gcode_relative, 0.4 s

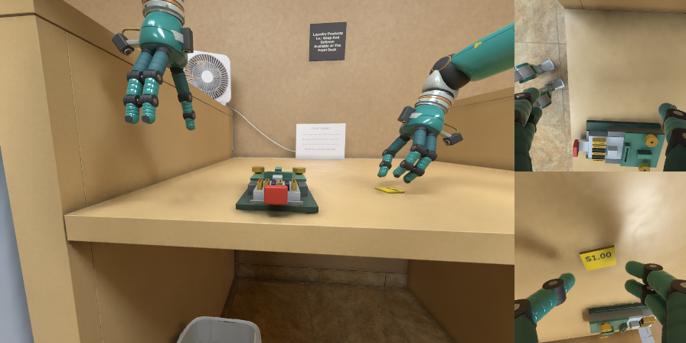R 511 -446 900, 9 47 -88, -93 35 10, 55, tips 0 -37 145, 12 36 147, -12 35 147. L 561 -4 1001, 0 0 -100, 90 -43 0, 126, tips 0 75 145, 12 -74 147, -12 -74 147. Head -18 8. Camera 183 -29 963, 94 -31 -14, -31 -95 0

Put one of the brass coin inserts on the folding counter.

T1 G91 G1 X-6.7 Y30.6 Z22.2 A-7.1 B0.6 C1.5 S69.0
T1 M100 (thumb) 0.0 -5.4 0.0
T1 M100 (index) 0.0 5.2 0.0
T1 M100 (middle) 0.0 5.4 0.0
